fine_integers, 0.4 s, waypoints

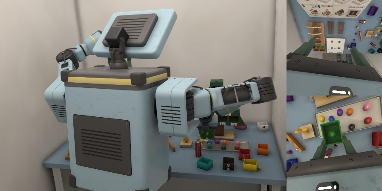R 441 -207 101, 42 7 -91, 17 -99 0, 49. L 480 296 414, 0 0 -100, 0 -100 0, 110. Base. Camera -971 -631 765, 84 46 -28, 46 -89 -8
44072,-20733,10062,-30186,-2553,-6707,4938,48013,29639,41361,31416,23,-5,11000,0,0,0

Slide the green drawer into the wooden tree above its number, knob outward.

53730,-13757,12310,-30060,-3066,-6735,4450,47990,29647,41364,31409,22,7,11000,-13,-11,-1
